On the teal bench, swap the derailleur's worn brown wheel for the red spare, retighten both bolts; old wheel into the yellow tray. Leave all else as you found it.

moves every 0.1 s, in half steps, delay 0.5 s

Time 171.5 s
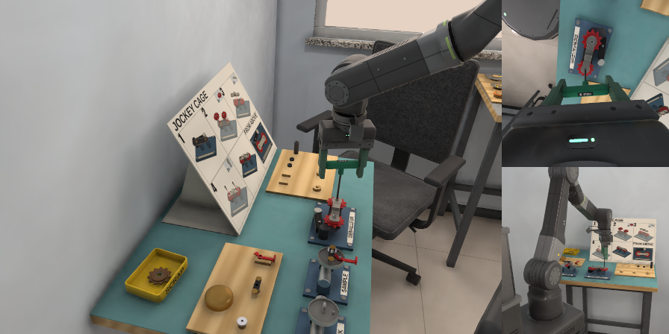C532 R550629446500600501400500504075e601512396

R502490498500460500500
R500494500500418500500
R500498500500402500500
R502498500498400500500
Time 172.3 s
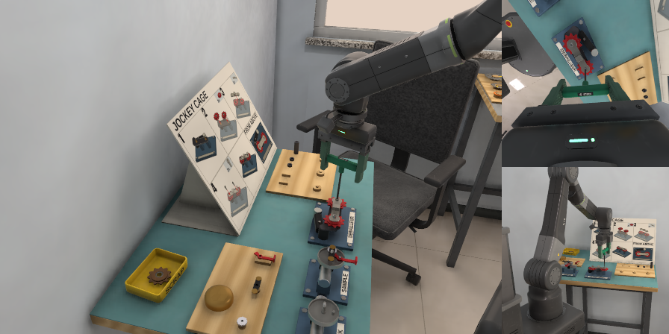C532 R550628446500600500416500554075e602511396

R500498500500400500500
R502498500500398500500
R502500498500398500500
R502500498500398500500
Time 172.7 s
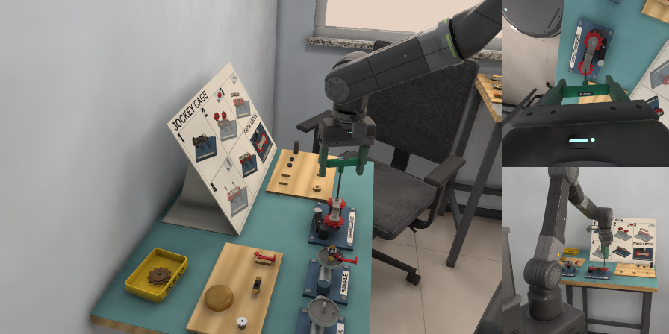C532 R550628446500600500402500480075e602511396

R502498498500398500500
R502498498500398500500
R502498498500398500500
R500498500500398500500
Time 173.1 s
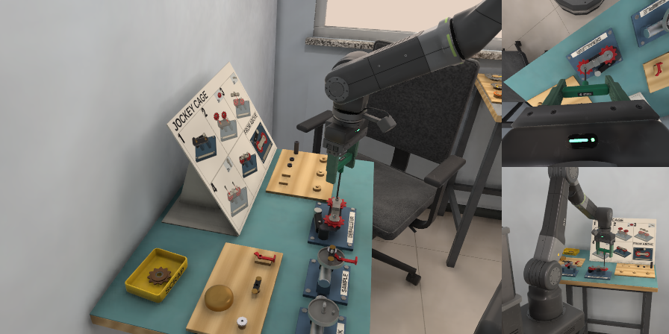C532 R550628446500600500444500417075e602511396

R500498500500400502500
R502498498500400502500
R502498498500398500500
R502498498500398500500
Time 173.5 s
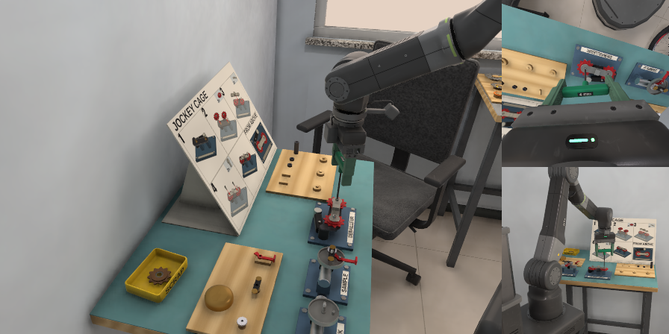C532 R550628446500600500518500402075e602511396

R502500498500398500500
R502500500500406500500
R502498500500442500500
R502498498500480502500
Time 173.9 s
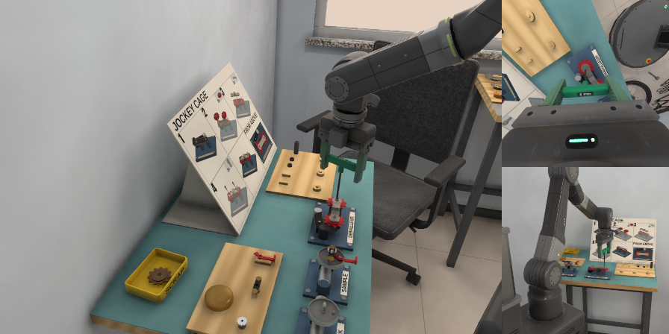C532 R550628446500600500582500442075e602511396

hold
R500498498500500500500
hold
R502500500
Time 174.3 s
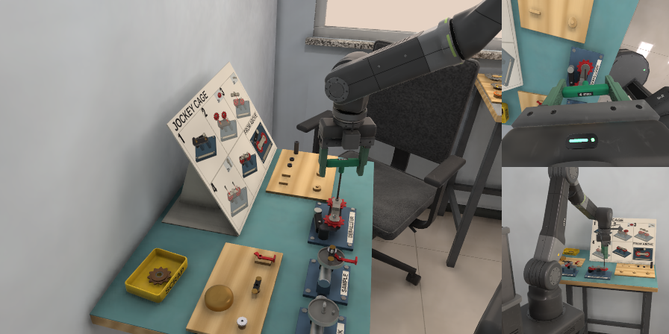C532 R550628446500600500599500514075e602511396

R502506500
R502512498
R502508498
hold
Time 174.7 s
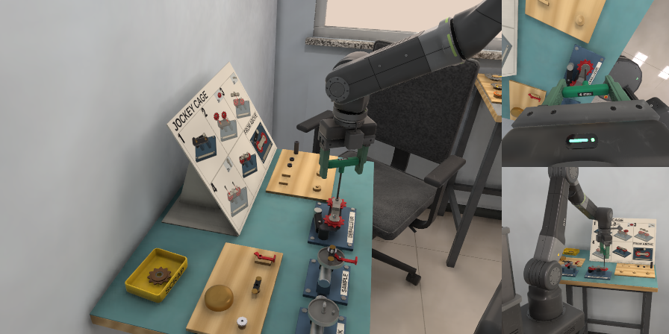C532 R550628446500600500597500523075e602511396

hold
R502502498500542500500
R502502498500586500500
R502502498500602500500
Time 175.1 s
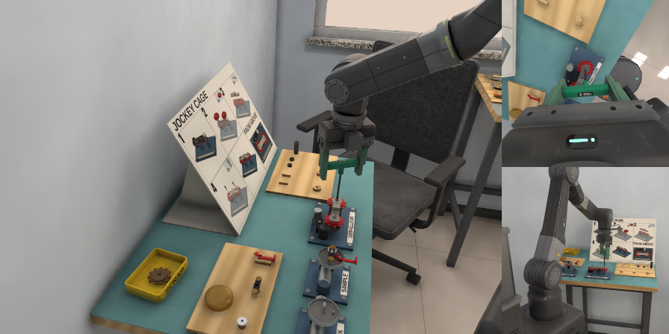C532 R550629446500600500597500523075e601512396

R502502498500602500500
R502502498500602500500
R502502498500604500500
R502502498500604500500
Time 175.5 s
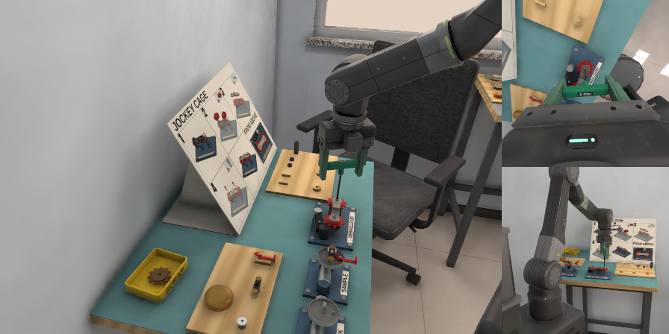C532 R550629446500600500599500511075e601512396

R502502498500602500500
R502502500500602500500
R502502500500604500500
R502502500500604500500
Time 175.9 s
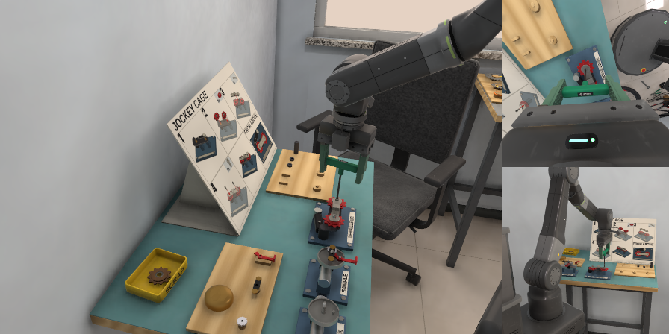C532 R550629446500600500579500439075e602511396

R502502498500604500500
R502502498500604500500
R502502498500602500500
R502502500500602500500
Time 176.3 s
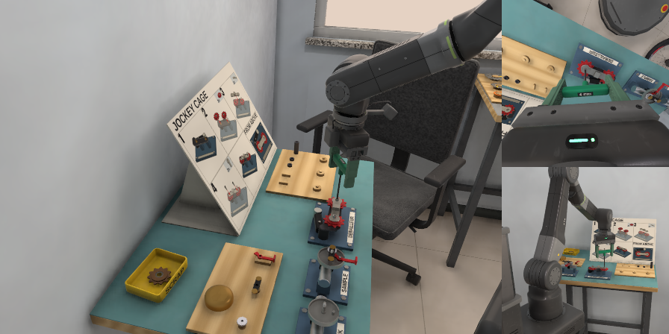C532 R550630446500600500514500401075e602511396

R502502500500604500500
R502502498500604500500
R502502498500602500500
R502502498500602500500
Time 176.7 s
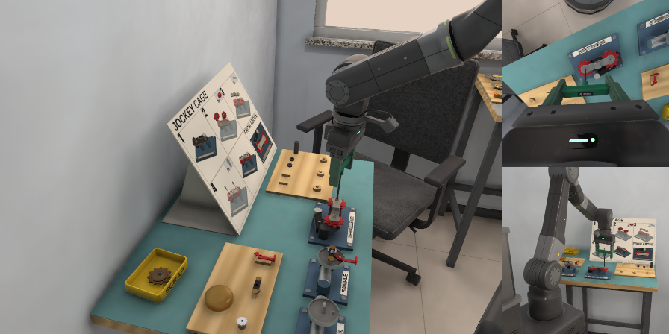C532 R550630446500600500440500420075e601511396

R502502498500604500500
R502502498500604500500
R502500500500596498500
R502494500500560500500
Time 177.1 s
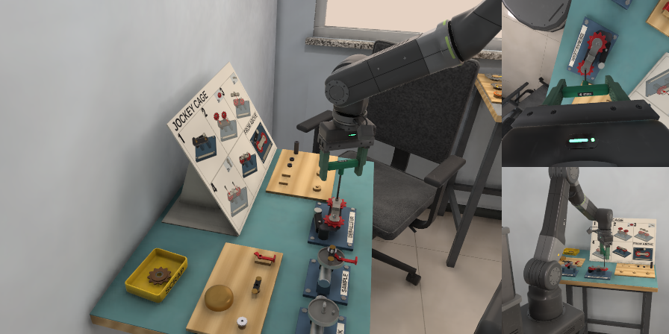C532 R550630446500600500401500485075e601512396

R502490498500514500500
R502488498502460500500
R502494498502418500500
R500498498500402500500
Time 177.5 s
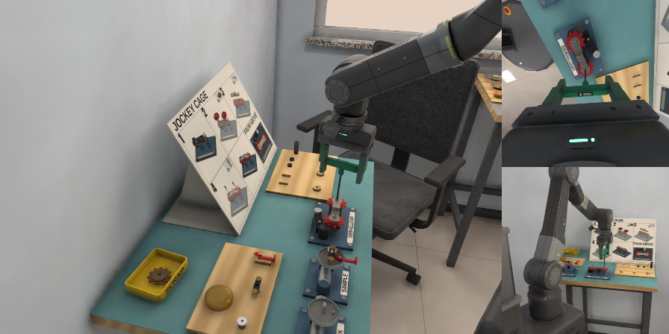C532 R550630446500600500419500559075e601512396

R500498500500400500500
R502498500500400500500
R502498498498398500500
R502498498498398500500
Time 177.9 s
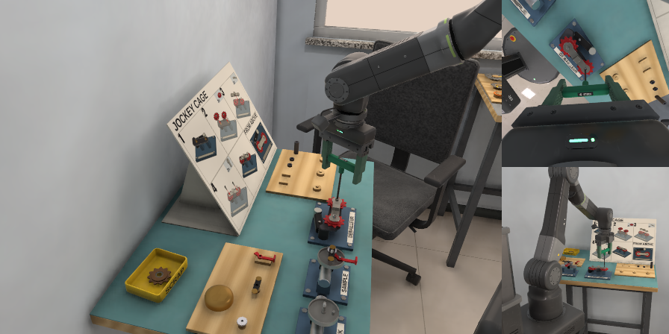C532 R550628446500600500427500568075e602511396

R502500500500400500500
R502500500500400500500
R500498498500398500500
R500498498500398502500
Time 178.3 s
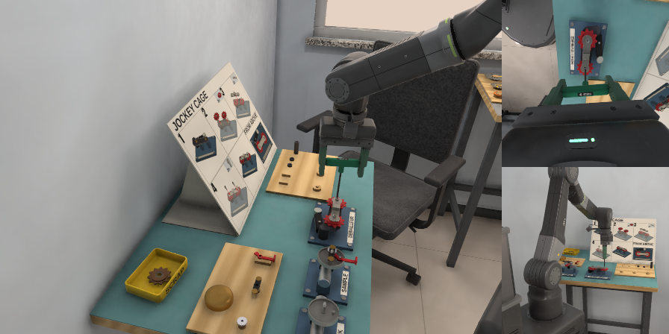C532 R550628446500600501400500499075e602511396

R502498498500398502500
R502498498500398500500
R502498498500398500500
R502498498500398500500
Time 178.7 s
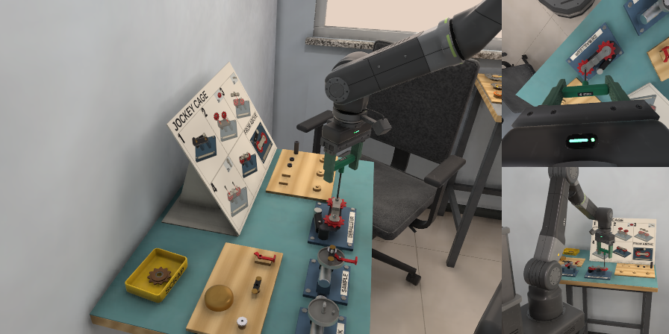C532 R550628446500600500429500430075e602511396

R502498500500398500500
R500500500500398500500
R500500498500400500500
R502498498500400502500
